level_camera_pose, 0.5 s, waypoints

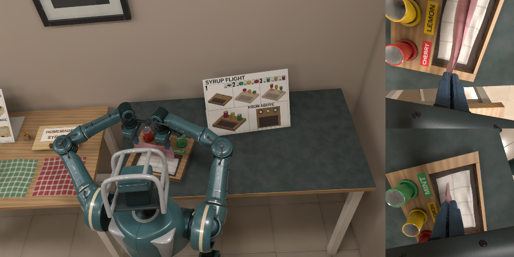R -253 1394 1100, 0 100 0, -28 0 -96, 2. L -405 1396 1143, 0 100 0, -28 0 -96, 2. Base. Camera 1547, -7 76 65, 100 10 0
R437849525500600500472500404002 L399849536500600500472500404002 B500500500

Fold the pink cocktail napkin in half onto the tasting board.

R437849525500600500472500404003 L399849536500600500472500404003 B499507501
